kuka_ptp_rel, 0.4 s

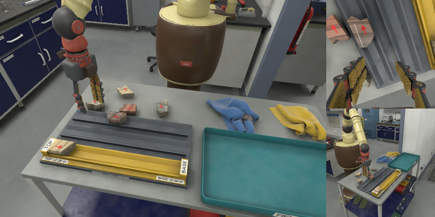R joints 30 38 27 77 0 37 -99, 601 -324 108, 1 -1 -100, 93 -36 1, 63. Torso joints 305. Base. Camera 1110 5 583, -74 -9 -67, -15 99 3

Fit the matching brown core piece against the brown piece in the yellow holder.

PTP_REL {A1 1.97, A2 -10.85, A3 6.41, A4 14.02, A5 -0.23, A6 -9.62, A7 9.46}
